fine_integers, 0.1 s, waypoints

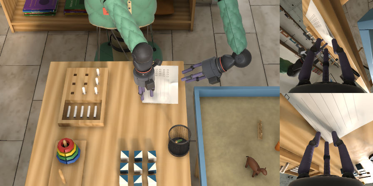R 655 133 20, 0 3 -100, 8 100 3, 36. L 589 301 48, -6 -84 -54, 10 53 -84, 34. Camera 1702 172 1357, -62 -4 -79, -2 100 -3
65460,13337,2004,-1221,-31383,-472,3555,58859,30136,4767,-1874,-27459,15136,3436

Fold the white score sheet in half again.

65442,13349,3504,-1213,-31420,-517,3871,58837,30146,6767,-4303,-28297,13013,4069
